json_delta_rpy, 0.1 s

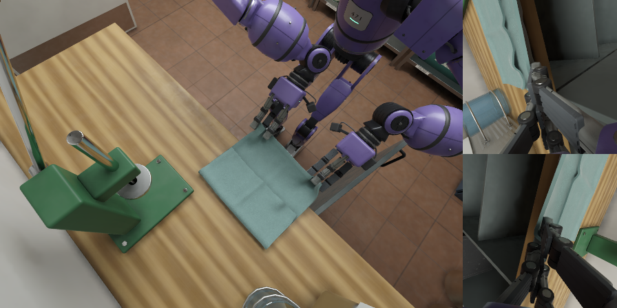R 520 36 951, 75 5 -66, 66 4 75, 0. L 520 262 951, 75 -6 -66, -66 4 -75, 0. Camera 855 180 1605, -29 -21 -93, -71 70 7

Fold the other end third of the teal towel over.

{"right": {"position": {"x": -1.0, "y": 0.0, "z": -0.2}}, "left": {"position": {"x": -1.2, "y": 0.3, "z": 0.3}}}
